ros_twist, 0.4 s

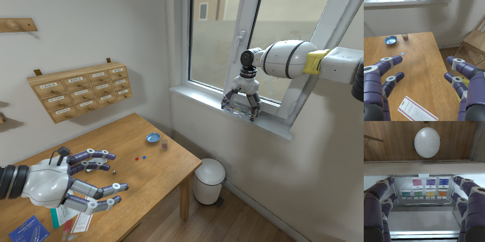R 911 -533 140, 5 -6 -100, 82 58 0, 184, tips 29 -106 236, 29 103 236, -29 104 236, -29 -105 235. L 522 197 146, 34 -71 -61, -90 -43 0, 136, tips 29 81 235, 29 -80 235, -29 -80 235, -29 81 235. Camera 158 -14 645, 80 -13 -59, -17 -99 0

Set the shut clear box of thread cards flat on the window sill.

right_twist: {linear: {x: 0.006, y: -0.005, z: -0.013}, angular: {x: 0.00, y: 0.00, z: 0.00}}
right_gripper: {position: 0.168}
right_thumb: {thumb_x: 0.000, thumb_y: 0.000, thumb_z: 0.000}
right_index: {index_x: 0.000, index_y: 0.000, index_z: 0.000}
right_middle: {middle_x: 0.000, middle_y: 0.000, middle_z: 0.000}
right_ring: {ring_x: 0.000, ring_y: 0.000, ring_z: 0.000}
left_twist: {linear: {x: 0.000, y: 0.000, z: 0.000}, angular: {x: 0.00, y: 0.00, z: 0.00}}
left_gripper: {position: 0.136}
left_thumb: {thumb_x: 0.000, thumb_y: 0.000, thumb_z: 0.000}
left_index: {index_x: 0.000, index_y: 0.000, index_z: 0.000}
left_middle: {middle_x: 0.000, middle_y: 0.000, middle_z: 0.000}
left_ring: {ring_x: 0.000, ring_y: 0.000, ring_z: 0.000}
